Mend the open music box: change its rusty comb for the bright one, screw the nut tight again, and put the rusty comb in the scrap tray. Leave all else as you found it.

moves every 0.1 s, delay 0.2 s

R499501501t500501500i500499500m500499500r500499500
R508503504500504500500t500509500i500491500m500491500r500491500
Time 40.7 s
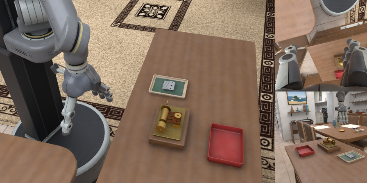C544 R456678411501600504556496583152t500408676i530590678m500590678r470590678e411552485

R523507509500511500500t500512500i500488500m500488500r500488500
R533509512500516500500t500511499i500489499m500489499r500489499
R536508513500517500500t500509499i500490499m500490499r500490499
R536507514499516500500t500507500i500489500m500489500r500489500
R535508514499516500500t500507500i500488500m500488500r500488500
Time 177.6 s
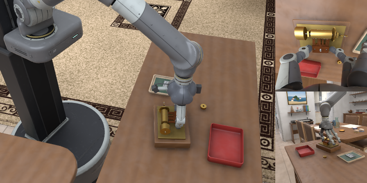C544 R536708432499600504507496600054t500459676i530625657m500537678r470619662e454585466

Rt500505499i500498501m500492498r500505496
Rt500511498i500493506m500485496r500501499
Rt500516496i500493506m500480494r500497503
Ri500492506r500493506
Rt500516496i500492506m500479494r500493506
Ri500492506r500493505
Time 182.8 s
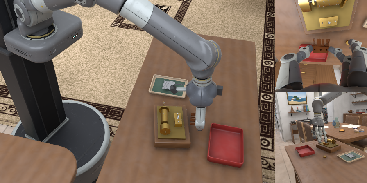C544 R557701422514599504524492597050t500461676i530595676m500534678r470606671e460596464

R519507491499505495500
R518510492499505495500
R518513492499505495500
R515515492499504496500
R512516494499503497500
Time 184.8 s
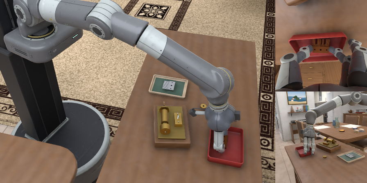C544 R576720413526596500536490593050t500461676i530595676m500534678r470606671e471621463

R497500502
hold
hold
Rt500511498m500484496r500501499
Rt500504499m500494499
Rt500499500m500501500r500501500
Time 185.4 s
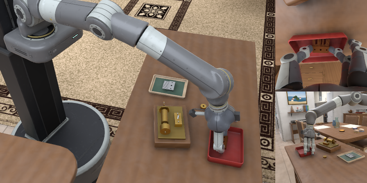C544 R576720413526596500536490593050t500461676i530595676m500534678r470606671e471622462

Rt500498500m500502500r500502499
Rt500496500m500503500
Rt500496500m500503500
Rt500494500i500515492m500507500r500509494
Rt500496500i500519489r500512491
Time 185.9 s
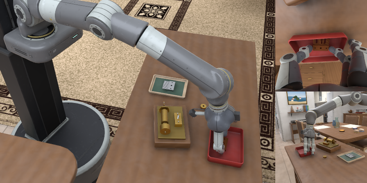C544 R576720412526596500536490593054t500459676i530595676m500537678r470606672e471621462

Ri500519488r500510493
Ri500516489r500508493
Ri500512491r500508493
Ri500509493r500507494
Rr500506495
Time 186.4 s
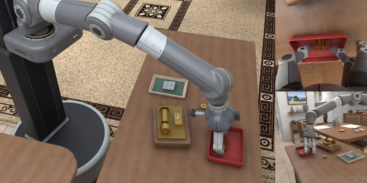C544 R576720413526596500536490593066t500454676i530615665m500543678r470617664e471621462

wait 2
Ri500501499
hold
R497498502
R496494502
R495489502
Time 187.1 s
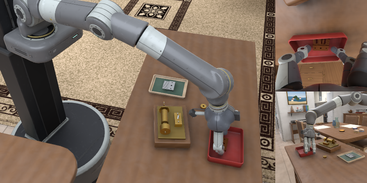C544 R576720413526596500536490593066t500454676i530624657m500543678r470625657e471622462

R494484503
R493480506500499501500
R493479508500498502500
R495486507500499502500
hold
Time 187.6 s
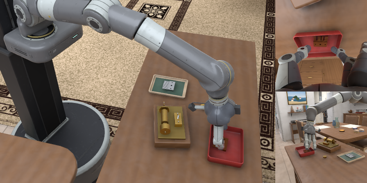C544 R574712414526597500535491593066t500454676i530624657m500543678r470625657e469615463

hold
hold
R495497506500500501500t500501500m500499500
R493493511500499502500
R492489517501499503500
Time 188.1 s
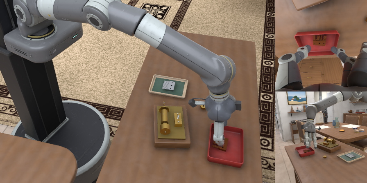C544 R574710415524597500535491593066t500454676i530624657m500543678r470625657e469613464

R491486521501499503500
R488487527501498504500
R485488531501498505500
R484493533501498506500
R484496534501498505500
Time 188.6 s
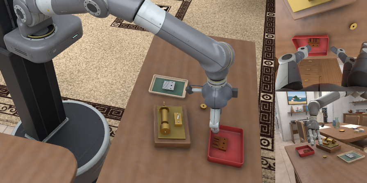C544 R569703426518598502533492594065t500455676i530624657m500543678r470625657e468604467

R485498536500498505500
R486497537500498505500
R486497537500499505500
R485498536500499505500
R484499535500499504500
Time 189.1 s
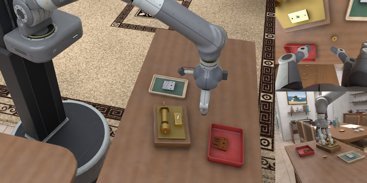C544 R562701445509600503530494595065t500455676i530624657m500543678r470625657e465592475

R484500535500499504500
R483501534501499503500
R483503535501499502500
R482505534501499502500
R481506535501499502500
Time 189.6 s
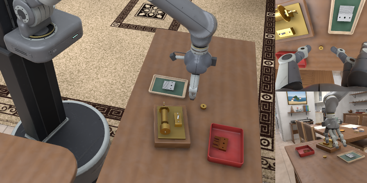C544 R552701466503600503529496596065t500455676i530624657m500543678r470625657e462581485

R479507535500499502500
R476509533
R477510529
R480512524501500501500
R484515518
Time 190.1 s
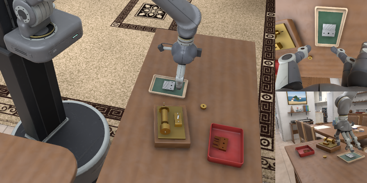C544 R541705484500600503528497596065t500455676i530625657m500543678r470625657e459574491

R488518515
R492515511
R494511507
R496507503
hold
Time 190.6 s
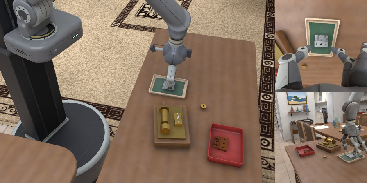C544 R536712490500600504528496596065t500455676i530625657m500543678r470625657e460574493

hold
hold
R499502501t500502500m500496499r500499500
R500505501t500507499i500496504m500489498r500496503
R500508500t500503500i500499500m500495499r500499500
R500510500t500501500i500501499m500502500r500502499
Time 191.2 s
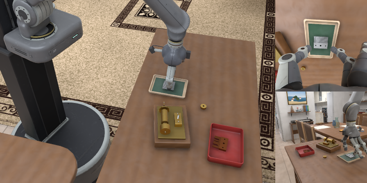C544 R535714491500600504528496596062t500455676i530624657m500541678r470624658e460575493

R499511500t500498500i500502498m500506501
R499511499
R499509500
R499507501
R499504501
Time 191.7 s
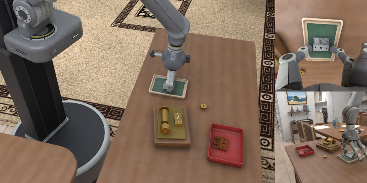C544 R536720490499600504528496596061t500457675i530625657m500541678r470625657e463578492

hold
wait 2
R499502501t500505500m500495500
hold
R499502501
Rt500504500m500495500
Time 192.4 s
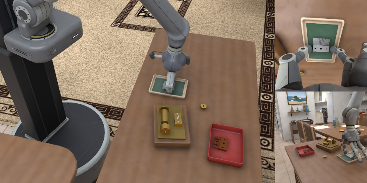C544 R536721490500600504528496596061t500457675i530625657m500541678r470624657e464579492

Rt500499500
Rt500499500m500495500
Rm500495500
hold
Rt500502500m500497500
Rt500505500i500496504m500493499r500498502
Ri500493506r500496504
Rt500505499i500493506m500492498r500495504
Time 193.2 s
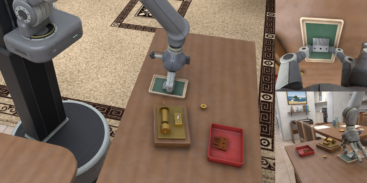C544 R536721491500600505528495596052t500460676i530625657m500536678r470624657e464579492

Rt500505499r500495504
Ri500495503m500492498r500496503
Ri500496503m500492499r500495504
Ri500495503r500495504
R499501500
R499499500
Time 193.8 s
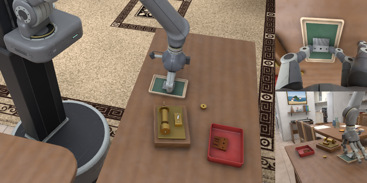C544 R536721490500600504528496596050t500462676i530615665m500535678r470616664e464579492

R499497500
R499496501
R499496500t500505500i500500501m500494499r500500499
R499496500t500505500i500499501m500494499
R499495501t500506500i500497502m500494499r500499501
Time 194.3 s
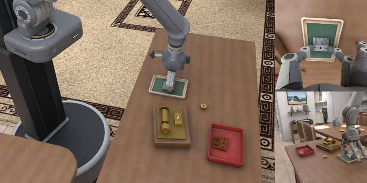C544 R536720490500600504528496596042t500465675i530612667m500530677r470613666e463578492

R499497501t500506499m500493498r500495503
Rt500507499i500495503m500492498r500492505
Rt500503501i500515488m500500502r500512490
Rt500502501i500516488m500501503
Rt500502502m500501503
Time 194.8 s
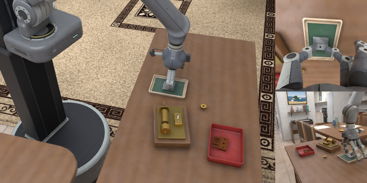C544 R536718490500600504528496596023t500473674i530608669m500520675r470607670e462577492

Rt500503501m500497501
Rt500504500m500495500
R500501501t500505500m500495500
Rt500505500m500495500
Rt500505500m500495500
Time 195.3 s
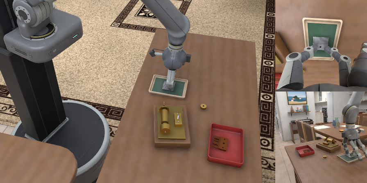C544 R536718490500600504528496596020t500476676i530625657m500519678r470624657e462577492

Rt500505500m500495500
Rt500505500m500495500
Rt500505500m500495500
Rt500505500m500495500
Rt500505500m500496500
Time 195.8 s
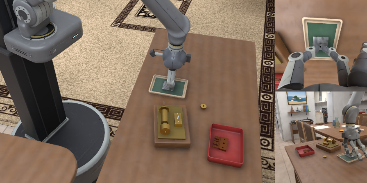C544 R536718490500600504528496596007t500482676i530625657m500512678r470624657e462577492

R498501500t500492500m500511500
R498501500501500499500t500483500m500520500
R498501499502500499500t500474500m500528500
R498500499503500499500t500476500m500524500
R498501501
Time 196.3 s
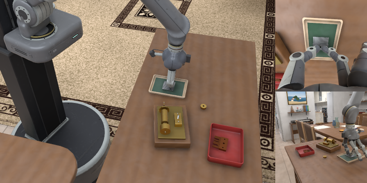C544 R536718490500600505528495596012t500481676i530625657m500516678r470624657e462577492

R498501502501500500500
R499502501
R499503500
R499503501
hold
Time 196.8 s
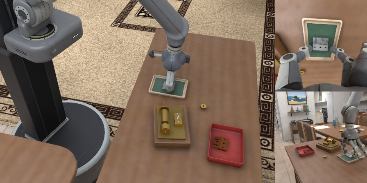C544 R535718490501600508528492596059t500458676i530625657m500540678r470624657e461577490

hold
hold
R499502499
R499504499
R499505500
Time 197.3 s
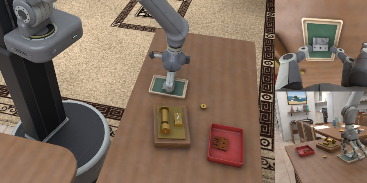C544 R535719490501600508528492596060t500457676i530625657m500540678r470624657e462578489

R499506501
R499506501
R498506501
R498507502
R499508502
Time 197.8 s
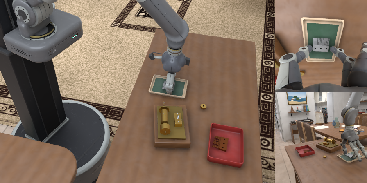C544 R536721490501600507528493596058t500458676i530625657m500540678r470624657e463579490

R499509502
R499510501t500498501
hold
Rt500497501
hold
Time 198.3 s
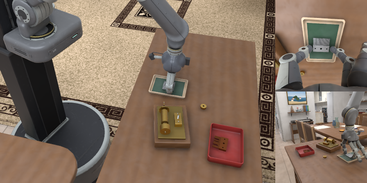C544 R536721490501600506528494596058t500459675i530625657m500540678r470624657e463579491

hold
R499505501502499500500t500496502
R499501502501499500500
R499497501500500500500
R498493500499500500500
R498490500
R498490501t500501499
